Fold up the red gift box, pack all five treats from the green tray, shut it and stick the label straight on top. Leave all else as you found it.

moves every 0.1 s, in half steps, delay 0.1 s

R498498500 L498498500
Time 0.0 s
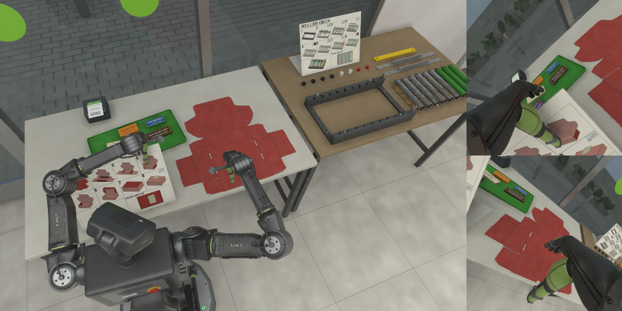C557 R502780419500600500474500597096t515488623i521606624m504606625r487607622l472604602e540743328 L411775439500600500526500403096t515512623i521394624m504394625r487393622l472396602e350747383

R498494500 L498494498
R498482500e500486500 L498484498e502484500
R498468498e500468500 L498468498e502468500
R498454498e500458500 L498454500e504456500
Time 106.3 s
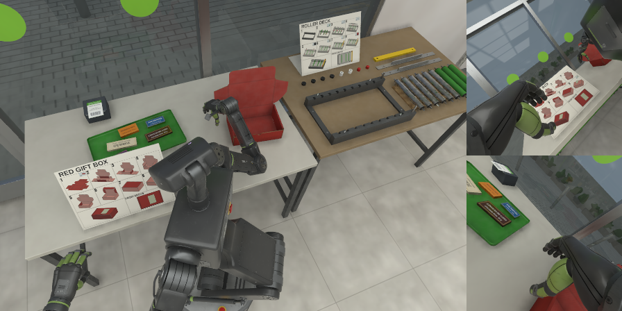C557 R480793503494599509439489578078t515500624i521593626m504593625r487594622l473591608e533798437 L386760316502578562498562422050t515486624i521421625m504420625r488420622l472418609e433785244

hold
hold
hold
hold
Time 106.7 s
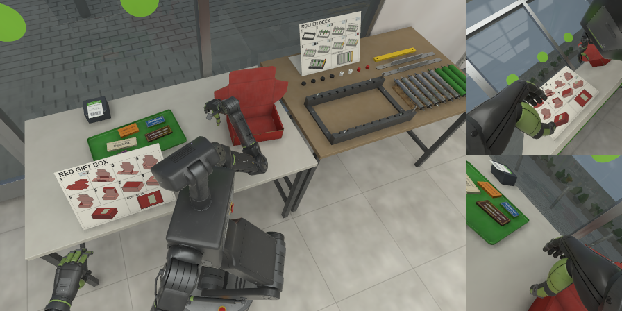C557 R481794504493599509439489578078t515500624i521593626m504593625r487594622l473591608e533798437 L387760316502579562497562421050t515486624i521421625m504420625r488420622l472418609e433785244

hold
R454516498498504498500t500502500i500498500m500498500r500498500l499502499
R406530496496508498500t500507501
R380532494496508496500t500502500
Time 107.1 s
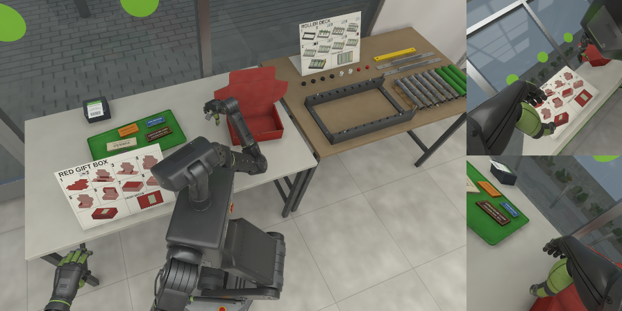C557 R478795503494599509440489579077t515501624i521593626m504593625r487593622l473591609e532799438 L387760316502579562497562421050t515486624i521421625m504420625r488420622l472418609e433785244

R376530494496508496500t500508500i500497500m500498500r500498500l500502500
R378530496496508498500t500500499m500498500r500498500
R382528496496508498500t500508500i500496500m500497500
R386524496496508498500t500497500i500500499m500499500
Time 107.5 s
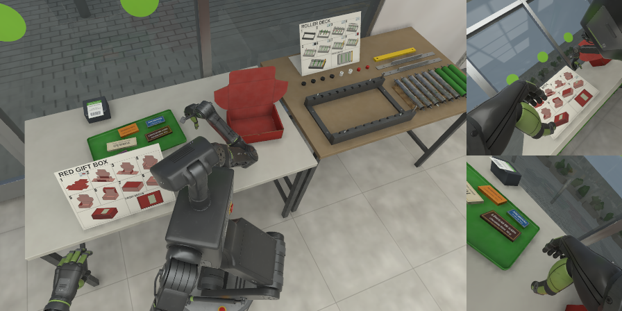C557 R452802503497600505444494583068t515507624i521589626m504590625r487591622l473591608e521800451 L387760316502579562497562421050t515486624i521421625m504420625r488420622l472418609e433785244

R388520498496508498500i500501500
R384512500498506500500
R380504502498504500500
R380498502498504500500
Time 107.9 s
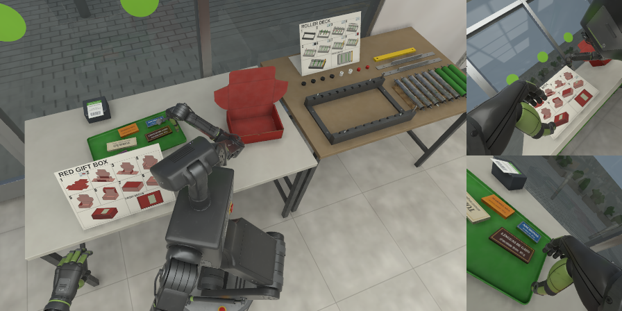C557 R427807502499600503449497586069t515505624i521590626m504589625r487590622l473592608e504797464 L387760316502579562497562421050t515486624i521421625m504420625r488420622l472418609e433785244

R388496502
R430496500
hold
R500498498
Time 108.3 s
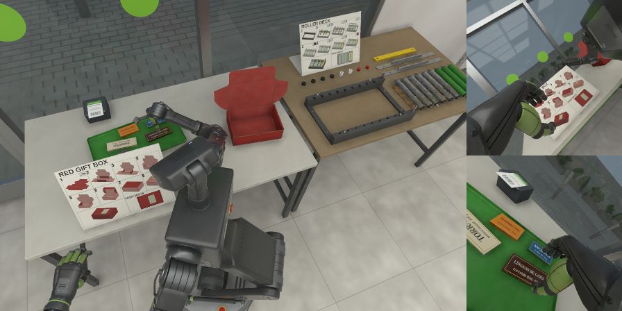C557 R405807503500600502451498587070t515505624i521590626m504589625r487590622l473592608e486793472 L386760316502579562498562421050t515486624i521421625m504420625r488420622l472418609e433785244

hold
R502506498
R502538500
R504570504
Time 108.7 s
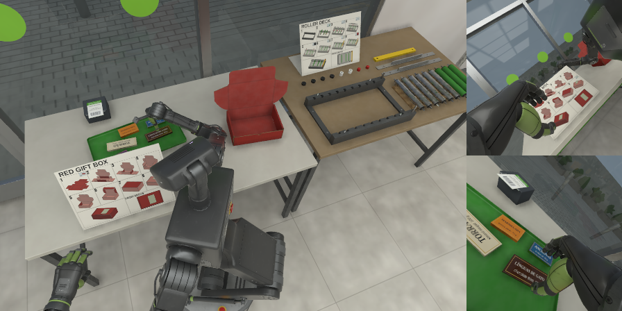C557 R405807503499600502451498587070t515505624i521590626m504589625r487590622l473592608e486793472 L387760316502579562497562421050t515486624i521421625m504420625r488420622l472418609e433785244

R506572502
R504554502500500500500
R502542500
R502536500t500506500i500496500m500494500r500494500l500494501
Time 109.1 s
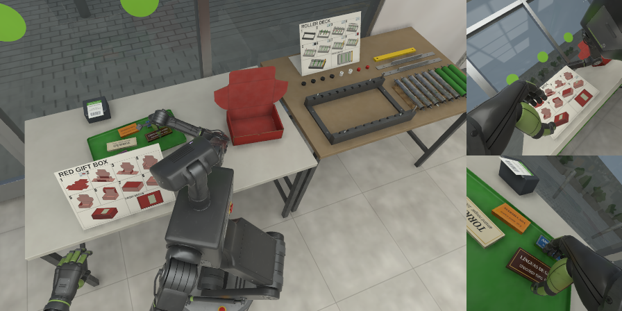C557 R406821504499600502451498587070t515505624i521590626m504589625r487590622l473592608e490798467 L387760316502579562497562421050t515486624i521421625m504420625r488420622l472418609e433785244

R502520500t500511500i500489500m500489500r500488500l500492501
Rt500512500m500488500r500488500l500488501
Rt500511500i500490500m500488500r500488500l500488500
Rt500498500i500488500m500498500r500488500l500489500
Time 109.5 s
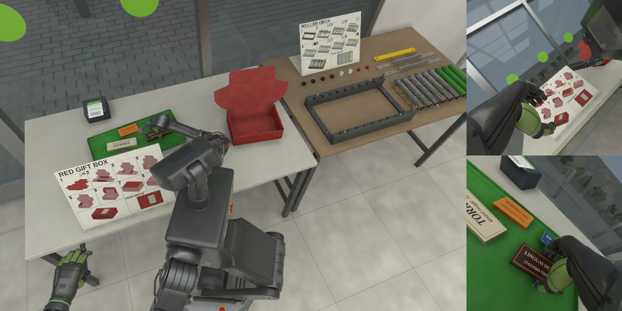C557 R406826504499600502451498587052t515513624i521581626m504580625r487580622l473583609e491799465 L387760316502579562497562421050t515486624i521421625m504420625r488420622l472418609e433785244

R500500500t500503500i500499500r501500500l500498500
R500500500t500512498i500498499m500500499r500499500
Rt501522497i500497499m500497499r500502500
Ri500494499r500499499
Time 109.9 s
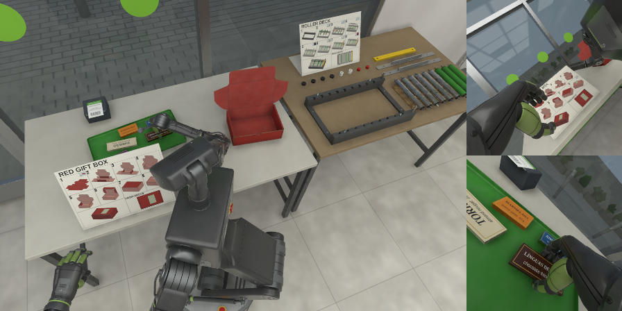C557 R406826504499600502451498587051t515512625i521578626m504578625r488576622l473575609e491799465 L387760316502579562497562421050t515486624i521421625m504420625r488420622l472418609e433785244

Rt500519497i500490498m500493499r500497499l500498500
R500494500r501497499
R502476498r500498500
R502452498t499518497i500490499
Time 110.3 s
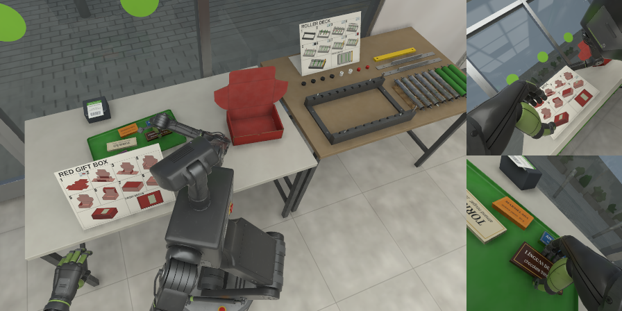C557 R406825504499600502451498587049t516514624i521578625m504578625r487577622l473574609e491799465 L387760316502579562497562421050t515486624i521421625m504420625r488420622l472418609e433785244

R500426498e488474526
R500416500
R500442500
R500478500
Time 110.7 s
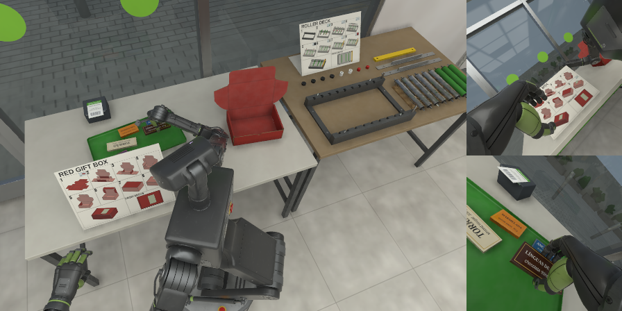C557 R406810504499600502451498587049t515514624i521578625m504578625r487577622l473574609e488794471 L387760316502579562497562421050t515486624i521421625m504420625r488420622l472418609e433785244

hold
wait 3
R502496498
R504496498
hold
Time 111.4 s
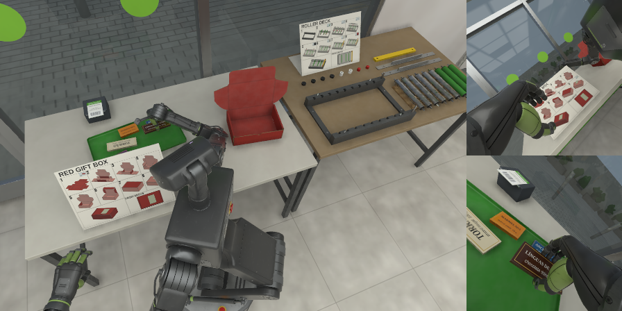C557 R406810504499600502451498587049t515514624i521578625m504578625r487577622l473574609e488794471 L387760316502579562497562421050t515486624i521421625m504420625r488420622l472418609e433785244

hold
hold
R552494496
R604492492500502500500
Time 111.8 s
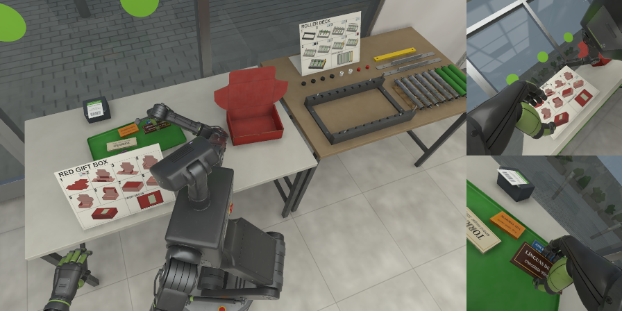C557 R407810504499600502451498587049t515514624i521578625m504578625r487577622l473574609e488794471 L387760316502579562498562421050t515486624i521421625m504420625r488420622l472418609e433785244

R630492494500504500500
R632492496500504500500
R630490496500506498500
R628488494500510498500
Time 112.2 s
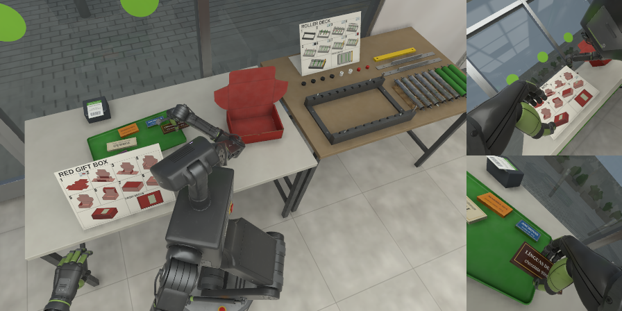C557 R434808502498600502453497588049t515514624i521578625m504578625r487577622l473574609e507798462 L387760316502579562497562421050t515486624i521421625m504420625r488420622l472418609e433785244

R630484494500510498500
R630480496498510498500
R628478498498512498500
R626478500500512500500e558494436
